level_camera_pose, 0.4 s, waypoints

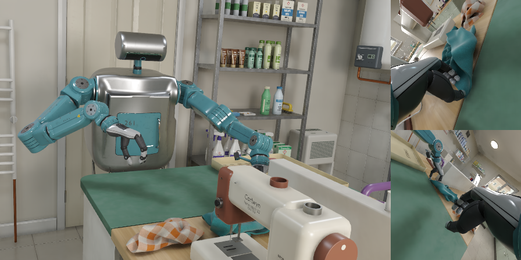R -170 413 1344, 30 94 -16, 83 -34 -44, 35, tips 15 22 124, 21 72 126, 4 72 126. L 243 538 1324, 7 100 -3, 14 2 99, 29, tips 15 -25 124, 21 -68 125, 4 -69 125. Base. Camera 1417, 2 21 98, 100 -7 0
R457603586530594484583466456035t500500500i500500500m500500500 L561634581507600497514502599029t500500500i500500500m500500500 B500500500

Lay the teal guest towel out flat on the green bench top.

Ri500501500 L561636581507600497514502599029t500501500
